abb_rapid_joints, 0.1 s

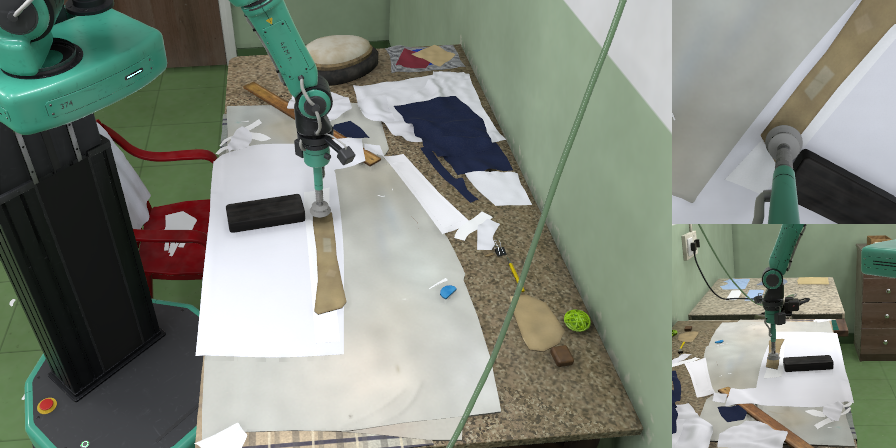R joints -46 60 19 77 -3 21 52, 403 339 27, 1 1 -100, -5 -100 -1, 40. Torso joints 855. Camera 1146 -455 944, -50 56 -66, 76 65 -2
MoveAbsJ [-46.3,60.0,19.4,77.2,-2.5,21.4,51.6], vmax, fine, tool0;
g_MoveTo 40.0;
Set_torso [855.0];

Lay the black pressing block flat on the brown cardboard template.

MoveAbsJ [-46.8,51.7,21.2,84.9,-2.6,20.3,52.3], vmax, fine, tool0;
